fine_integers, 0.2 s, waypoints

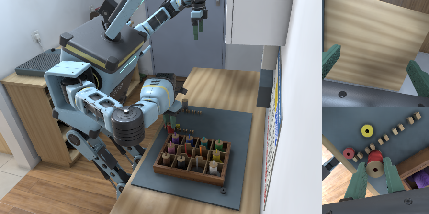R 371 -103 58, 1 0 -100, 92 -39 1, 27. L 401 344 308, 0 0 -100, 0 100 0, 110. Base. Camera 700 -957 751, -33 77 -55, 94 33 -9
37141,-10348,5842,26140,17273,81,2698,40058,34416,30829,4,-31399,-18,11000,0,0,0

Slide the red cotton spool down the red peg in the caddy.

37141,-10348,7842,26173,17247,58,1690,39994,34420,30883,11,-31421,4,11000,-32,-34,-2
